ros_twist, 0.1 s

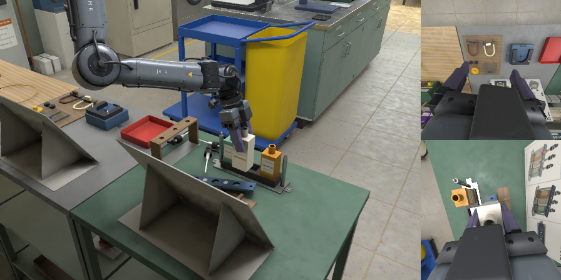R 298 -543 182, 7 -37 -93, -98 -20 1, 46. L 263 381 358, 0 0 -100, 0 -100 0, 94. Base. Camera -417 -1161 782, 58 62 -53, 73 -69 -1

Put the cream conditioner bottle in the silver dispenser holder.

right_twist: {linear: {x: 0.170, y: 0.084, z: -0.086}, angular: {x: 0.00, y: 0.00, z: 0.00}}
right_gripper: {position: 0.036}
left_twist: {linear: {x: 0.000, y: 0.000, z: 0.000}, angular: {x: 0.00, y: 0.00, z: 0.00}}
left_gripper: {position: 0.094}
cmd_vel: {linear: {x: 0.000, y: 0.000}, angular: {z: 0.00}}
